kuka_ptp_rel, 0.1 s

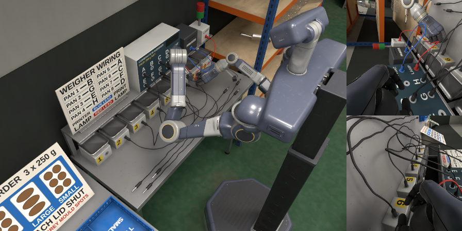R joints 51 25 -45 86 62 -69 -115, 565 -214 84, 71 0 -71, -1 100 0, 10, tips 18 30 107, 18 65 108, 6 44 74, -10 40 66, -21 39 59. L joints 19 68 -47 91 56 -74 -54, 596 11 343, 71 1 -71, -1 100 0, 9, tips 18 -30 106, 18 -65 108, 6 -44 74, -10 -40 66, -22 -39 60. Torso joints 590. Base. Camera -145 917 1236, 42 -53 -74, -79 -62 -1

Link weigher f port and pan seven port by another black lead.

R: PTP_REL {A1 0.55, A2 -0.82, A3 -0.09, A4 1.22, A5 -0.78, A6 -0.23, A7 0.60}
R: GRIP(9.6)
L: PTP_REL {A1 1.01, A2 0.11, A3 -0.98, A4 2.00, A5 -0.13, A6 -0.35, A7 1.96}
L: GRIP(10.3)
L: SET_index({index_x -0.1, index_y -1.5, index_z -1.0})
